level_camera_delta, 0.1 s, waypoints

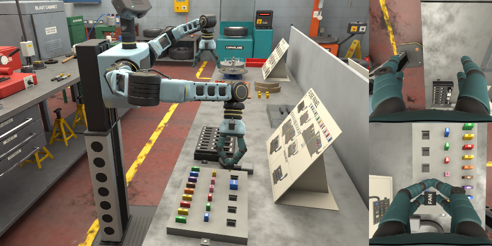R 143 493 817, -8 90 -43, -98 0 19, 0, tips 19 -3 130, 19 6 132, -19 16 131, -19 -18 131. L 116 345 1552, 0 100 0, 98 1 -19, 112, tips 19 66 131, 19 -66 131, -19 -66 131, -19 66 131. Base. Camera 1473, 0 40 92, 100 1 0

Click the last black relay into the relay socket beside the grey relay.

R507501573502501500500t500527481i500459465m500461472r500540472 L500500500500501500500 B500500500
